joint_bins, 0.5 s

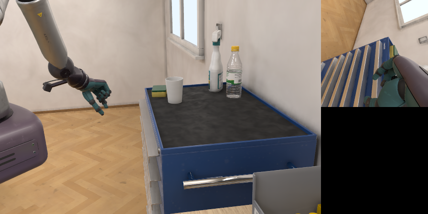R joints -40 57 -3 93 61 -26 -66, 584 296 101, 30 -30 -91, 85 51 11, 23, tips 15 20 125, 15 73 125, 7 44 74, -10 40 66, -22 39 60. Torso joints 878. Camera -91 -523 445, 74 60 -32, 62 -78 -4

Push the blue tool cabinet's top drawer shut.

done
